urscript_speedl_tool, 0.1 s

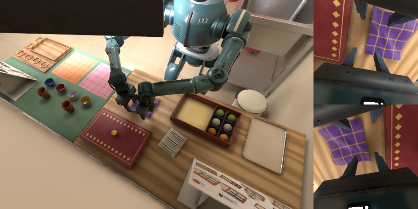R -172 726 453, 11 99 -4, -44 1 -90, 50. L -93 730 407, -10 99 4, 45 1 89, 50. Base. Camera 785, -4 85 53, 100 5 0

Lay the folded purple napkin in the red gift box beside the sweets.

speedl(in_tool([-0.049, -0.062, -0.027, 0.00, 0.00, 0.00]), a=5) # right
rq_move(139) # right
speedl(in_tool([0.075, 0.026, 0.028, -0.02, -0.17, -0.09]), a=5) # left
rq_move(138) # left
set_base([0.000, 0.000, 0.00])
